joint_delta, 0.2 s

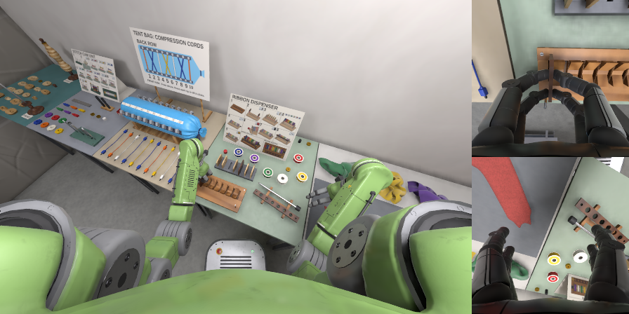R joints 40 -38 65 91 108 161 -22, 304 -385 167, 0 0 -100, 0 100 0, 126, tips 18 -74 147, 18 74 147, -18 74 147, -18 -74 147. L joints -4 -10 34 82 129 135 -160, 458 174 74, 0 0 -100, -39 -92 0, 0, tips 18 8 144, 18 -7 144, -18 -7 144, -18 8 144. Torso joints 811. Base. Head 0 57. Camera 102 -1 825, 54 0 -84, 0 -100 0

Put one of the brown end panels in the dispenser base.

L499502493500506491507500t500480488i500530481m500529481r500469480 B500500500 E499500
